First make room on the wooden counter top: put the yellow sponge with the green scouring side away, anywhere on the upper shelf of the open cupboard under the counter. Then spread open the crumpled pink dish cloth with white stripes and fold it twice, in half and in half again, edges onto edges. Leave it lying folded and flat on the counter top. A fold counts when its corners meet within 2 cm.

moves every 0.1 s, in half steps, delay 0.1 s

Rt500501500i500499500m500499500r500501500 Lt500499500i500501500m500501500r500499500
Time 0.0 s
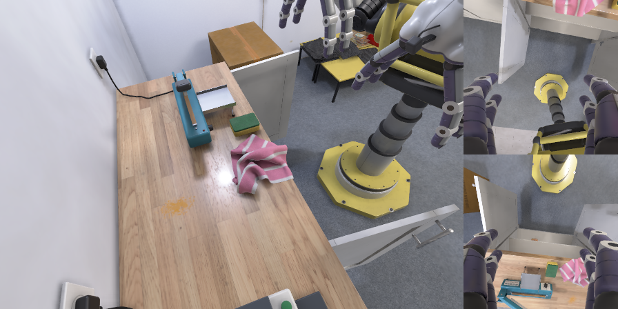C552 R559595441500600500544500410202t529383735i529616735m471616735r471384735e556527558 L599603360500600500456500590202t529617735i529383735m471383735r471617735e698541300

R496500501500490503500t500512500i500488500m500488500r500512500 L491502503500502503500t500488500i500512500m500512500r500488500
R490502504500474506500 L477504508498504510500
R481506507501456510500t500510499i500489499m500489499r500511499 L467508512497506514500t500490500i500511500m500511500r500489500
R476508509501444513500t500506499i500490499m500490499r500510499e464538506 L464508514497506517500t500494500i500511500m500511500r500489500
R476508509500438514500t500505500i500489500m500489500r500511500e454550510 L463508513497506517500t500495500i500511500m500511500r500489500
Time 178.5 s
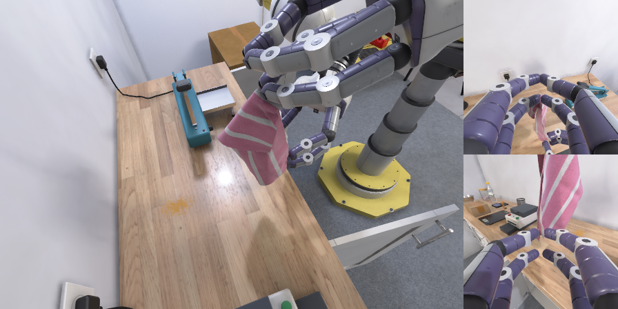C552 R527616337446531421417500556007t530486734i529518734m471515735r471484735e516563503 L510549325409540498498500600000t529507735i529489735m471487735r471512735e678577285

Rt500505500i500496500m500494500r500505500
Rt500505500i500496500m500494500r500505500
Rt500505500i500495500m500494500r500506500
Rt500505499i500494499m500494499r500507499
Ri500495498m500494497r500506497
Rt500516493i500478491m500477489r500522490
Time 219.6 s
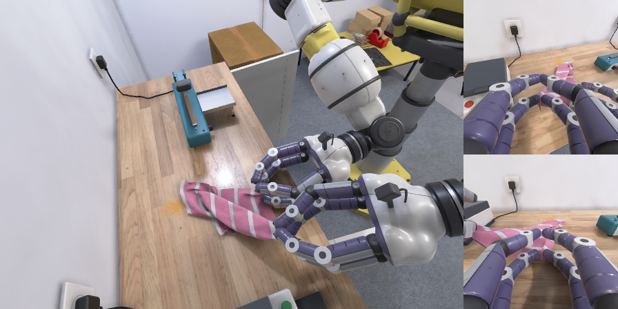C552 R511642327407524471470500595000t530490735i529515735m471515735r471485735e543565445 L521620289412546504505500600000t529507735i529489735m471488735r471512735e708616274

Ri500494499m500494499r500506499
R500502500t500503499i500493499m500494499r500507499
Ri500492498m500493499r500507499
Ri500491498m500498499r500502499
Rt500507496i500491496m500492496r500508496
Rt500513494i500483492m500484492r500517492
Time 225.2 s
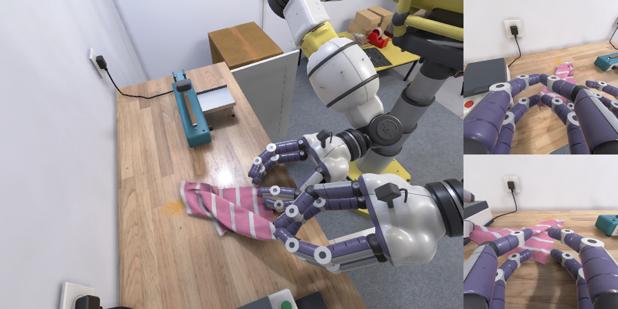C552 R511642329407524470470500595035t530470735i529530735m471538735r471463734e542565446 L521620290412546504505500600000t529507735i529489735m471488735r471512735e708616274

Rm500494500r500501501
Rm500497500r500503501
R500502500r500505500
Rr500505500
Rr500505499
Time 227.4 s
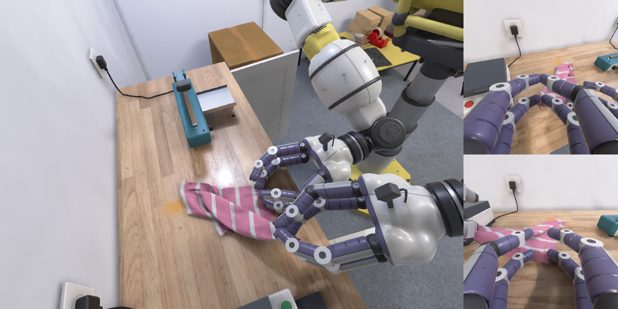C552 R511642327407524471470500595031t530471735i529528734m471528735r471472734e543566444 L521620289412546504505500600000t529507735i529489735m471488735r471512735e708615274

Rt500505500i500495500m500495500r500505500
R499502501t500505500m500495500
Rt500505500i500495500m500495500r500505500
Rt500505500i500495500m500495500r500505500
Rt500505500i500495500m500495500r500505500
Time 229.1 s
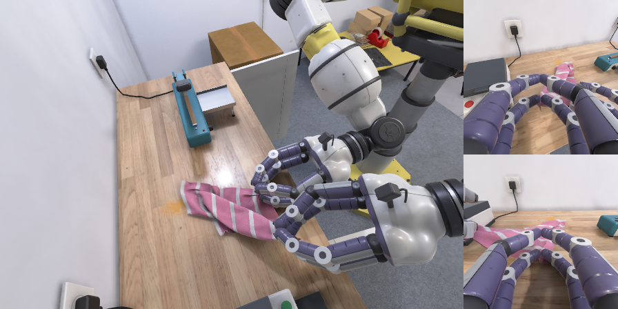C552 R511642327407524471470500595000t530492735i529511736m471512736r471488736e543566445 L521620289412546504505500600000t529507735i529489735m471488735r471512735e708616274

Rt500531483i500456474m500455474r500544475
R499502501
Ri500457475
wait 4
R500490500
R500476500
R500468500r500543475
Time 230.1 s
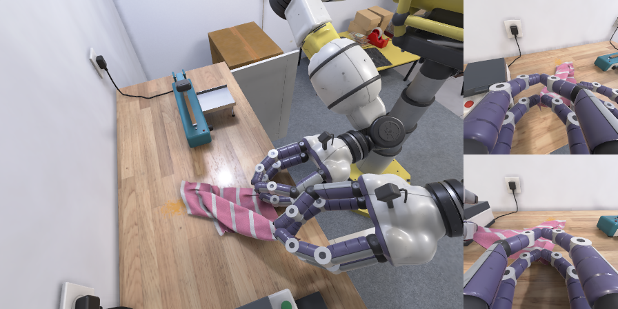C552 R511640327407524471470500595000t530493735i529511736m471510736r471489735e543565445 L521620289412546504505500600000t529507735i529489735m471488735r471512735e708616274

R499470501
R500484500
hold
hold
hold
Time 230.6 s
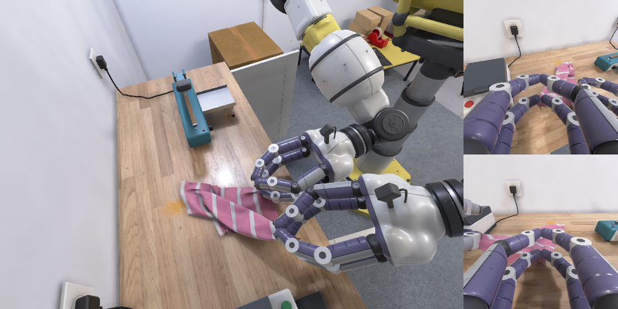C552 R511636327408524471470500595000t530493735i529511736m471510735r471490735e542562446 L521620289412546504505500600000t529507735i529489735m471488735r471512735e708616274

hold
hold
R501480510502498496500 L504492504
R501460521502496493500 L507486510500498503500
R501444530502496490500 L511480514498496504500
R500442533503496489500 L512482516498494504500
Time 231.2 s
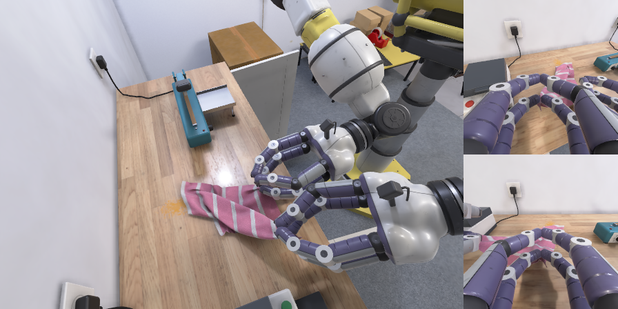C552 R511632329408526469468500595000t530493735i529511736m471510735r471490735e540558450 L522618290411546504504500600000t529507735i529489735m471488735r471512735e708615274

R499444531505496487500 L511482514501494504500
R502442531503498489500 L512480519501496504500
R506440533505498490500 L515474522500496503500
R512438536505496490500e489450549 L519470523500496503500
R516436540503496492500e491448549 L523464528500496503500
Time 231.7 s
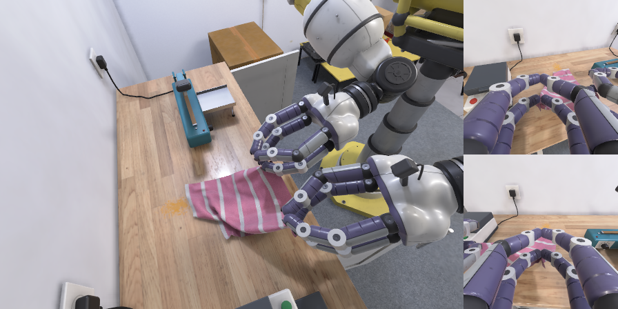C552 R513617338413536467464500593000t530493735i529511736m471510735r471490735e534546464 L525613294409542499499500600000t529507735i529489735m471488735r471512735e710617274

R521438540503496494500 L527460532
R527440540503498494500 L533454535500496500500
R533440543502498496500 L536448538
R538438546501498499500 L540442542500496497500
R540438545501498499500 L540440542500496497500
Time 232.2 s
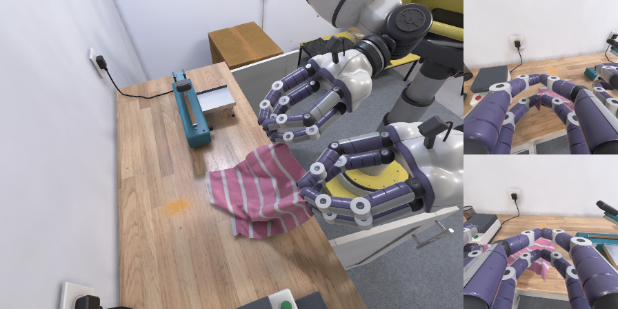C552 R519601349417541463460500592000t530493735i529511736m471509735r471491735e532534477 L533601303409541496495500600000t529507735i529489735m471488735r471512735e712615272

R540440545503498497500 L540440545500496497500
R541440544501498499500t500498500i500499499m500500499r500500499 L541442544500496497500
R541440547501498499500t500497500m500501500r500499500e510458534 L541440544500496497500
R541440547i500500499m500501499e510454537 L541438544502496496500
R541438547501498499500t500508495i500487494m500488494r500513494 L540438545
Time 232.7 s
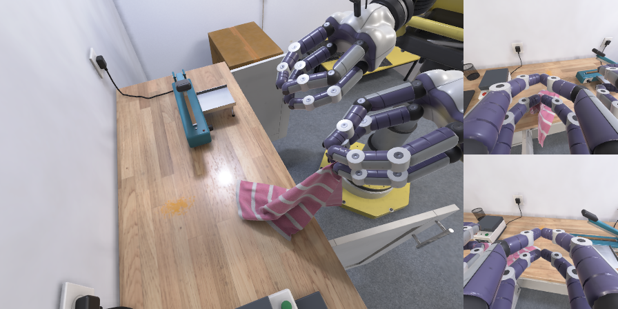C552 R530585361419542460456500590000t530490735i529512736m471511735r471489735e532524488 L545586314409541491490500600000t529507735i529489735m471488735r471512735e711607271

R538442544501498499500t500508496i500488495m500489495r500511495 L538442544500498494500
R534452536t500502498i500495498m500496498r500504498 L534452536499496496500
R526462528501500499500t500501499i500496498 L526462528
R512480513 L512480513
R501494504m500496498r500503498
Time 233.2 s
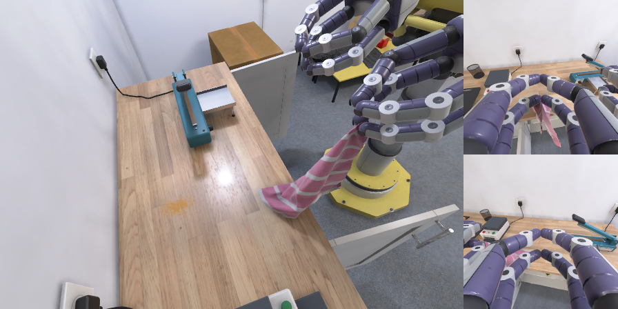C552 R540572371420543457453501588000t530489734i529511735m471511735r471489734e534516498 L554572324410543488487500599000t529507735i529489735m471488735r471512735e707598270

Ri500497499
R501500499 L500500500
Rt500502499m500497499
hold
hold
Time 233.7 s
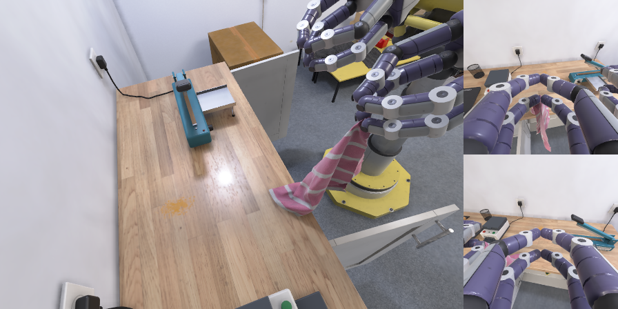C552 R540571372420543458453500589000t530489734i529511735m471511734r471489734e534516498 L555571325411543489487500599000t529507735i529489735m471488735r471512735e707597270

L500498500
R500500500
Rr500503499
hold
hold
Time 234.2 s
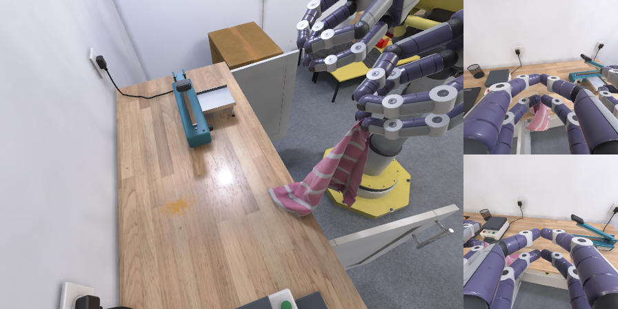C552 R540571372420543458454500589000t530489734i529511735m471511734r471489734e534516498 L555571325411543489487500599000t529507735i529489735m471488735r471512735e707597270

hold
hold
Rm500498499
hold
hold
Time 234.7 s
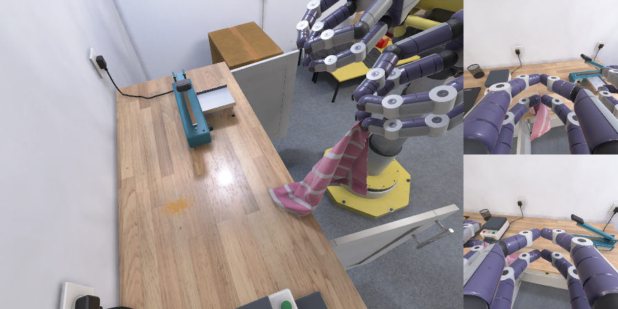C552 R540571372420543458454500589000t530489734i529511735m471511734r471488734e534516498 L555571325411543489487500599000t529507735i529489735m471488735r471512735e707597270

hold
hold
hold
hold
hold
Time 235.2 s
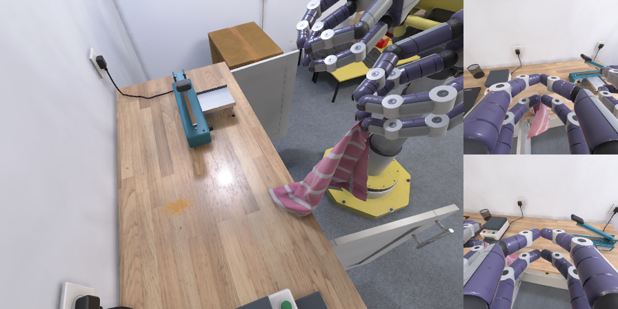C552 R540571372420543458454500589000t530489734i529511735m471511734r471489734e534516498 L555571325411543489487500599000t529507735i529489735m471488735r471512735e707597270

Rt500501499
Ri500497499
hold
Rt500502499
hold
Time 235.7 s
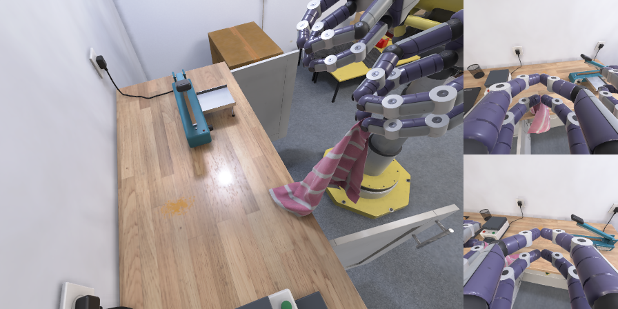C552 R540571372420543458454500589000t530488734i529511735m471511734r471489734e534516498 L555571325411543489487500599000t529507735i529489735m471488735r471512735e707597270

hold
hold
hold
hold
Rm500497499
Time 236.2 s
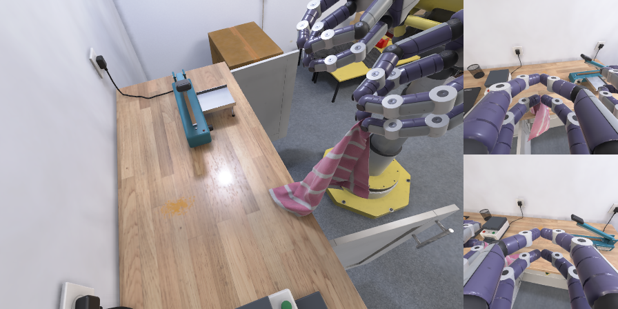C552 R540571372420543458454500589000t530488734i529511735m471511734r471489734e534516498 L555571325411543489487500599000t529507735i529489735m471488735r471512735e707597270

hold
hold
hold
hold
hold
hold
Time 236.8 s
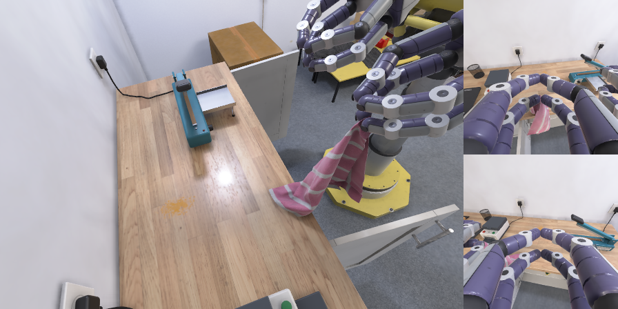C552 R540571372420543458454500589000t530488734i529511735m471511734r471489734e534516498 L555571325411543489487500599000t529507735i529489735m471488735r471512735e707597270

hold
hold
hold
hold
hold
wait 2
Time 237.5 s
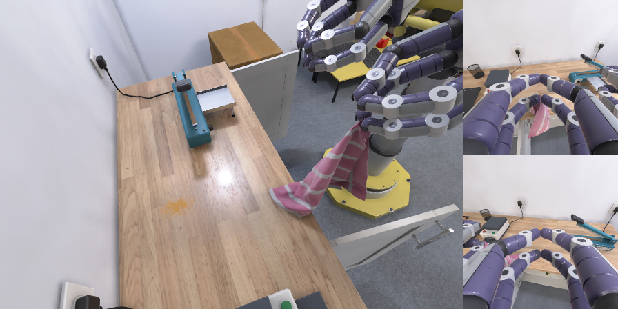C552 R540571372420543458454500589000t530488734i529511735m471511734r471489734e534516498 L555571325411543489487500599000t529507735i529489735m471488735r471512735e707597270

hold
hold
hold
hold
hold
hold
hold
hold
hold
hold
hold
hold
hold
hold
hold
Rt500503500
Rt500503500
Rt500503499
hold
hold
Rt500502499
hold
hold
hold
Rt500502499
hold
hold
Rr500504499
hold
hold
hold
hold
hold
hold
hold
hold
Rr500503499
hold
hold
hold
hold
hold
Rt500501499
hold
hold
Rt500502499
hold
hold
hold
hold
hold
hold
hold
hold
Rr500502498
hold
hold
Rr500503499
hold
hold
Rt500503499
hold
hold
Rt500502499
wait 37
R500502503 L500496500501498499500
R501510510489506494500t500499500i500501499m500500499r500500499 L492478500502494493500
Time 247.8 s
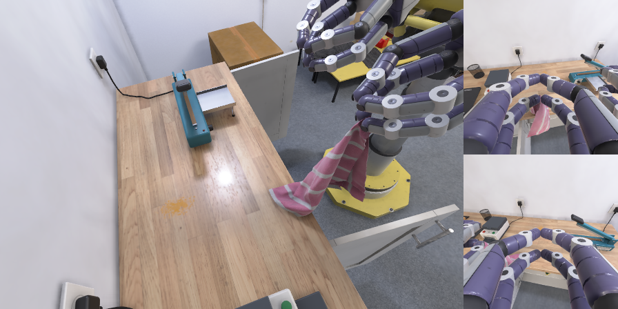C552 R540571372420543458454500589000t530488734i529511735m471511734r471488734e534516498 L555571325411543489487500599000t529507735i529489735m471488735r471512735e707597270

R501520521475512488500t500488500i500512500m500511500r500489500 L480454499503490489500
R500532535462516483500t500479501i500522501m500522501r500479501 L473434501503486483500
R500538541455518482500t500479501i500522501m500522501r500478502 L470428501503482480500
R503542541452520482500t500489500r500486501e482526522 L472432502503480480500
R503542538454522480500i500505500m500505500r500495500e492508518 L473446503505476482500
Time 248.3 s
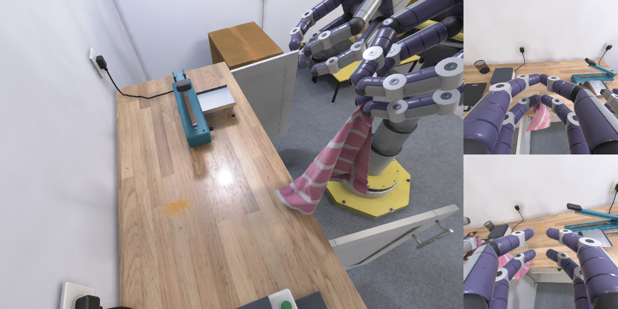C552 R541577378421542456465528589036t530468735i529530735m471529735r471470735e528524501 L550559324417553482478499598000t529507735i529489735m471488735r471512735e693581275

R507540534454522477500e498498513 L477456502505474485500
R508540531455520476500t500501501i500499500r500501500e498504507 L476466504503474486500
R512540524455520476500t500501501m500499500e500500500 L477472502505472487500
R515542519455520476500t500501500e503496492 L477478505505472487500
R518536508455520476500e510486482 L480480505503472489500e457430551
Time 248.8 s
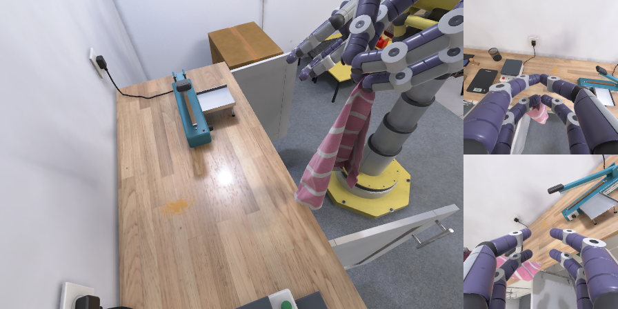C552 R542588387420538453491570571043t530466735i529534735m471534735r471466735e527526505 L544549324432566470458498591000t529507735i529489735m471488735r471512735e676561288

R523538504456518473500e513484476 L480482505505472490500e470418550
R524536496456518473500t500501500i500499500m500499500r500501500e522470471 L480482502505472490500e477416546
R526536492456516473500e522474465 L480486502506472492500e480420552
R527534485457516472500e521480461 L483488502506474492500e481428553
R529532481457516469500e521484455 L483490502507474493500e483432555
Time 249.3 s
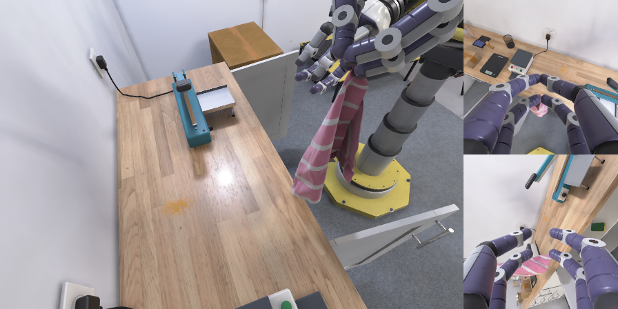C552 R548597387420534450519592533041t530467735i529533735m471533735r471467735e531522497 L539545325449575459436499577000t529507735i529489735m471488735r471512735e667541303

R529530475457516469500e516496452 L483490502507474493500e483438557
R529528473457516469500e499528455 L483492502507474496500e481444559
R526528467458514470500e487556457 L483496502507474496500e481450559
R525526463458514470500e484568457 L483500502507474496500e481456562
R528522457456514470500e486570456 L484498501507474496500e480460566
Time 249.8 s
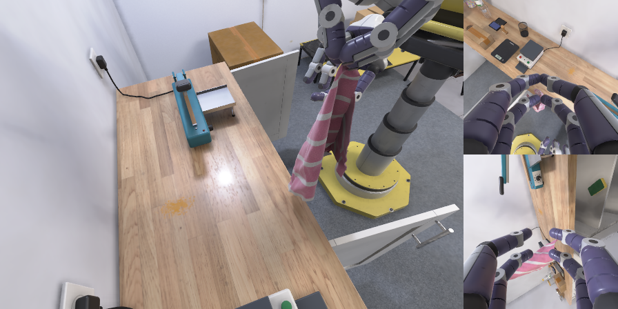C552 R556605380422535448547588489040t530467735i529533735m471533735r471467735e532527484 L536543325466582454419499558000t529507735i529489735m471488735r471512735e661525319

R531520454456514470500e489572456 L486498500507474496500e477466569
R530522453456512470500e491574456 L486496500506478497500r500457476
R527520453457512472500e493572460 L489500500503484500500
R522516460462510478500e491580467 L494500500501490501500
R518512469474506484500e486590480
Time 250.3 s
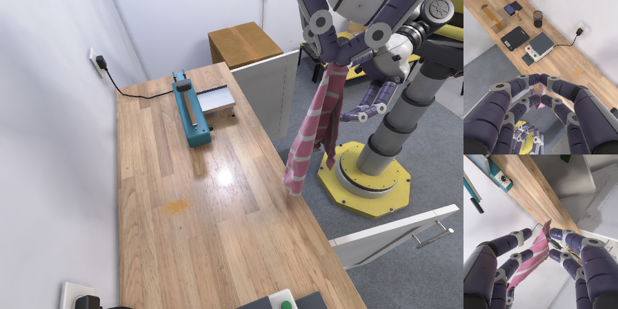C552 R563611368424536445564559450040t530467735i529533735m471533735r471467735e530546471 L533543325481587455408500540000t529507735i529489735m471488735r471512735e654518337

R509508486485500492500e486566497
hold
hold
hold
hold
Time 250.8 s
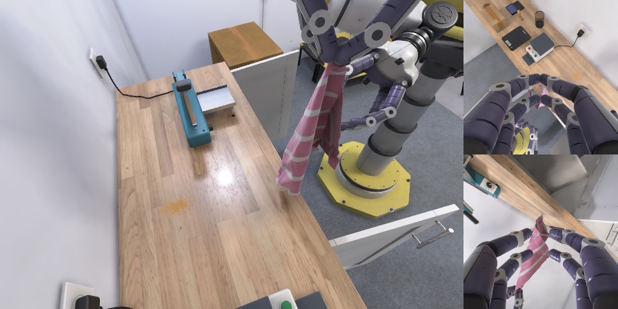C552 R566612364425535443566547441040t530467735i529533735m471533735r471467735e528559469 L533543325480587454408500538000t529507735i529489735m471488735r471512735e653518338

hold
hold
L500502500
hold
hold
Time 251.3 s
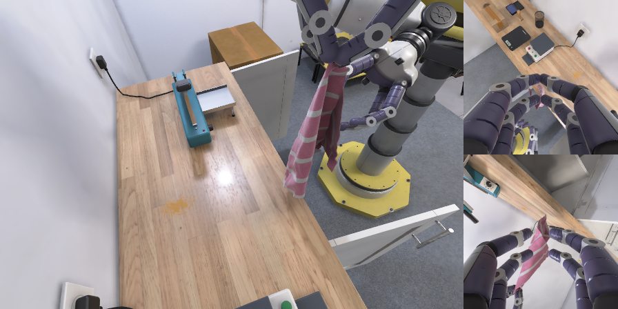C552 R566612364426534443566547442040t530467735i529533735m471533735r471467735e528559469 L533543325480587454408499538000t529507735i529489735m471488735r471512735e654518337

hold
hold
hold
hold
hold
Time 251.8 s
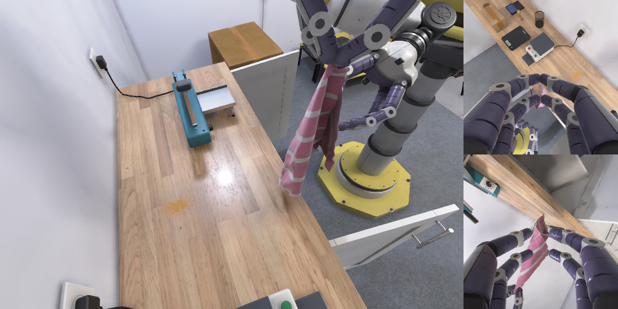C552 R566612364426534443566547442040t530467735i529533735m471533735r471467735e528559469 L533543325480587454408499538000t529507735i529489735m471488735r471512735e654518337

hold
hold
hold
hold
hold
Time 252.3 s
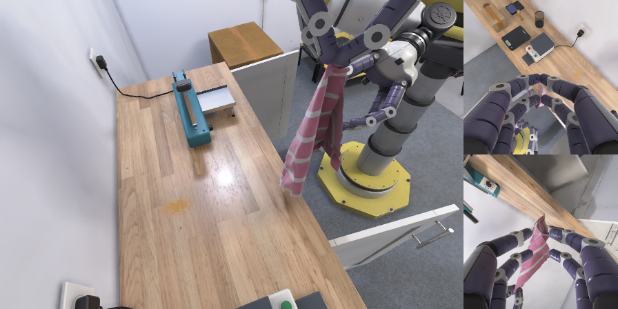C552 R566612364426534443566547442040t530467735i529533735m471533735r471467735e528559469 L533543325480587454408499538000t529507735i529489735m471488735r471512735e654518337

hold
hold
hold
hold
hold
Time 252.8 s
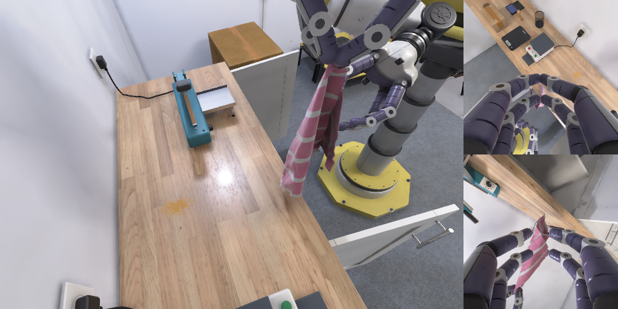C552 R566612364426534443566547442040t530467735i529533735m471533735r471467735e528559469 L533543325480587454408499538000t529507735i529489735m471488735r471512735e654518337

hold
hold
hold
hold
hold
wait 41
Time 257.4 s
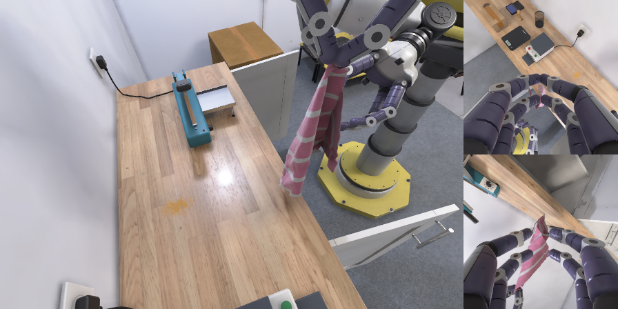C552 R566612364426534443566547442040t530467735i529533735m471533735r471467735e528559469 L533543325480587454408499538000t529507735i529489735m471487735r471512735e654518337

hold
hold
hold
hold
hold
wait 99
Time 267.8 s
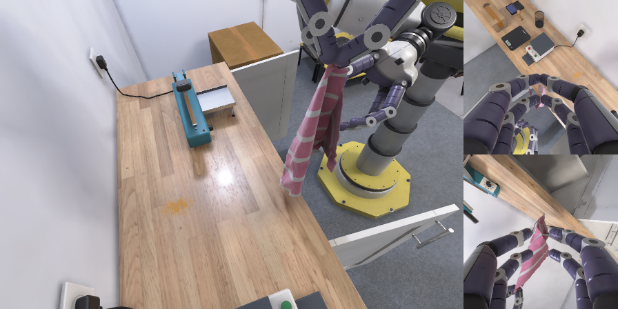C552 R566612364426534443566547442040t530467735i529533735m471533735r471467735e528559469 L533543325480587454408499538000t529507735i529489735m471487735r471512735e654518337

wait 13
R504500502507500499500 L514506498507496496500e506494500
R510502505514500498500 L530514494516488493500e511488498
R513500505517500498500 L538518491521480494500e514484498
R513502505517500498500 L537518493523474495500e513482502
R511502506517500498500 L531518495521468496500e507486507
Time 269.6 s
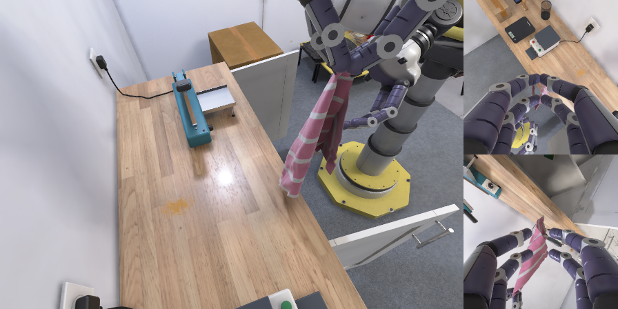C552 R568613365426539445567551446040t530467735i529533735m471533735r471467735e529557468 L538546324486591460405499531000t529507735i529489735m471487735r471512735e655516337

R511502506517500498500 L526518498518464499500e498496507
R510500505517500498500 L521516499516464499500e498496510
R511500503517500498500 L518516499513464499500e500498511
R511500506517500498500 L518514499511464500500
R510504505516500499500 L517516498511464500500
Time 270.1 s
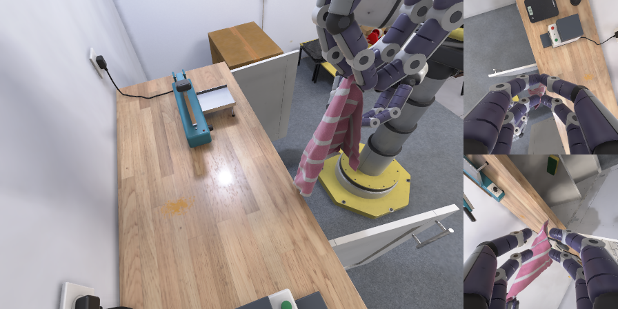C552 R571613367427549452568558455040t530467735i529533735m471533735r471467735e531554465 L545551324497596473400497499000t529507735i529489735m471487735r471512735e656514338

R507502502510500499500 L516514496511462500500
L513514499508464500500
L514512503508464500500e501498501
L513512502507464502500e503492500
L513510499507464502500
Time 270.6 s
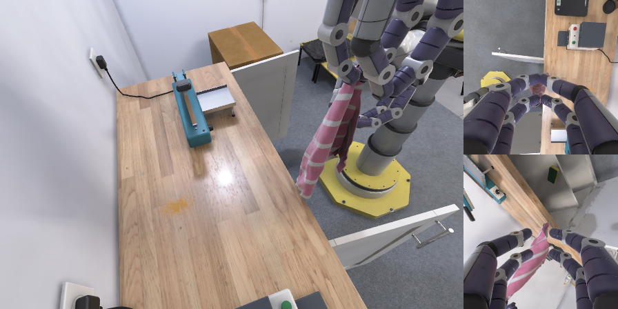C552 R572614368427553456569560459040t530467735i529533735m471533735r471467735e532553463 L550555325504598482406497465000t529507735i529489735m471487735r471512735e656516337

L511510500507464502500
L510508502507462502500
L510506505506462500500
L510506505504464502500
L507506504504464502500
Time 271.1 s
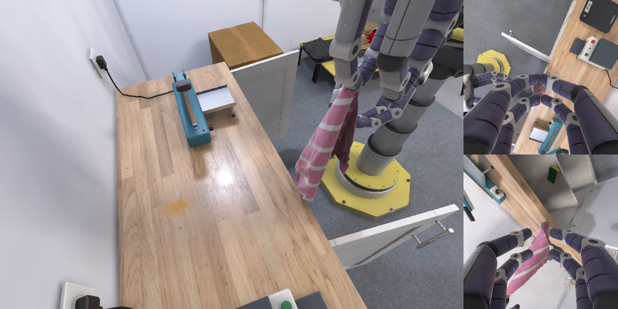C552 R572614368428553456569560459040t530467735i529533735m471533735r471467735e532553463 L553557326507599489425498434000t529507735i529489735m471487735r471512735e657516335

L507504504504462502500
L505504506504464502500
L505504506501464501500
L505504506501464501500
L504502507501462501500
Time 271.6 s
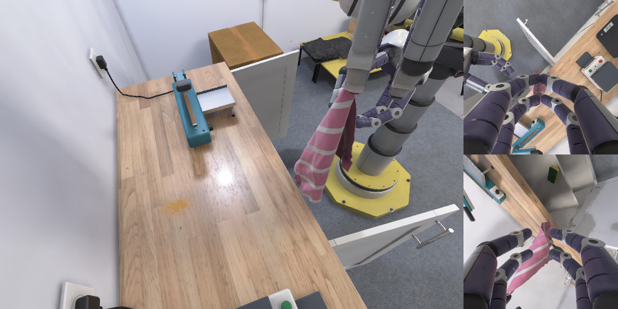C552 R572614368428553456569560459040t530467735i529533735m471533735r471467735e532553464 L554559327508600494452498412000t529507735i529489735m471488735r471512735e658516332

L504502507504462502500
L505502506504464502500
L505502506501464501500
L505502506501470501500
L503500506501478501500
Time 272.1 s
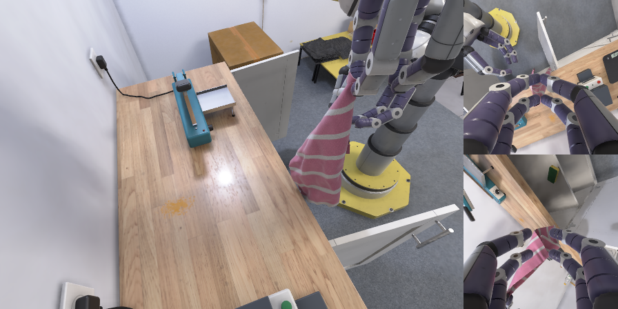C552 R572614368428553456569560459040t530467735i529533735m471533735r471467735e532553464 L556560329508600498485499401000t529507735i529489735m471488735r471512735e660516330

L501500501503488500500
hold
hold
hold
hold
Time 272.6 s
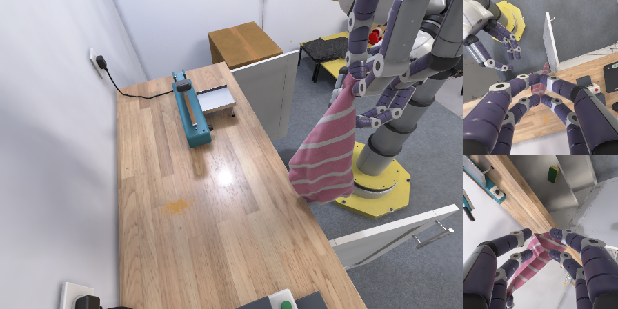C552 R572614368428553456569560459040t530467735i529533735m471533735r471467735e532553464 L556560330507600500496500400000t529507735i529489735m471488735r471512735e661516329

hold
L500500500
hold
hold
hold
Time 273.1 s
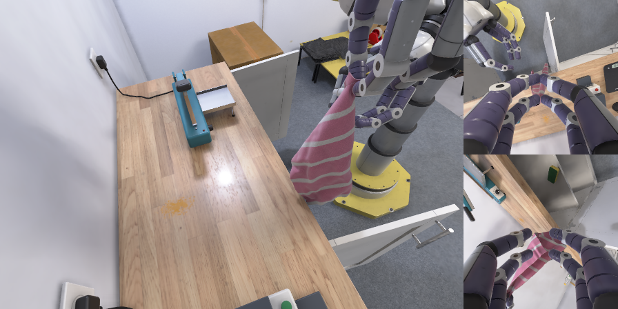C552 R572614368427553456569560459040t530467735i529533735m471533735r471467735e532553463 L556560330507600500496500400000t529507735i529489735m471488735r471512735e661516329

hold
hold
hold
hold
hold
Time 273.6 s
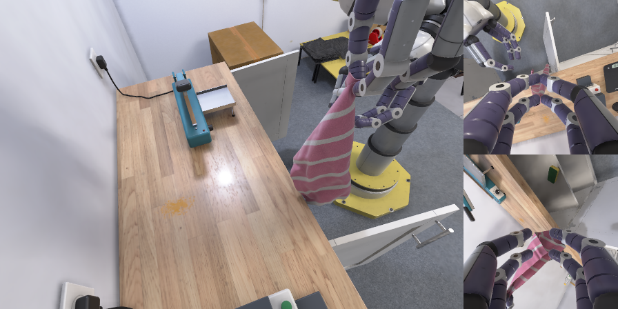C552 R572614368427553456569560459040t530467735i529533735m471533735r471467735e532553463 L556560330507600500496500400000t529507735i529489735m471488735r471512735e661516329

hold
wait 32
R489506491492504497500t500502499i500496499m500497499r500503499 L500500503500492500500
R478514482483508494500t500507498i500489497m500490497r500510497 L500500503500484500500
R472520479480512494500t500503500i500495499m500496499r500504499 L498500504500480500500
R475516479480510494500t500507498i500490497m500490497r500510497e491526505 L498500504500480500500
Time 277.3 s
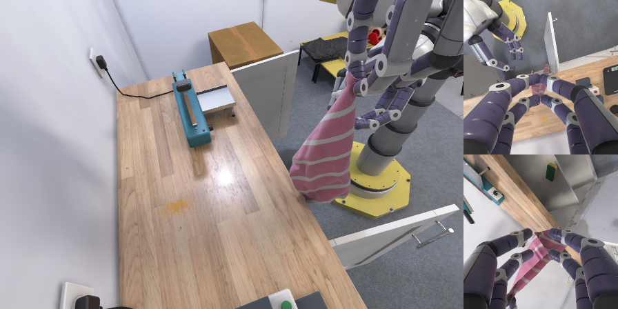C552 R570615366427552455569556454033t530470734i529529734m471529734r471471734e531556464 L556560330507600500502500400000t529507735i529489735m471488735r471512735e661515329

R478516480479510492500t500498502i500504502m500503502r500497502e493522507 L500498506500480500500
R475516479478510494500t500497501m500504502r500496502e490534507 L500498506500480500500
R475518479479510495500i500506502e489556505 L498502504500480500500
R478516480482508495500t500499500e487574507 L499500501500480500500e503496503
R488510490489504497500e493558504 L500500506500480500500
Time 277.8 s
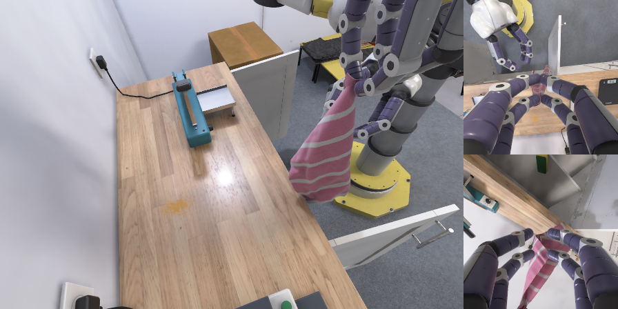C552 R563620360426549454566542438033t530470735i529529735m471529734r471471734e529566465 L556559332507600501520499402000t529507735i529489735m471488735r471512735e661515329

L498496507500482500500
L500500506500482500500
R500500500499500501500 L500502503501484501500
L499502501501490501500
hold
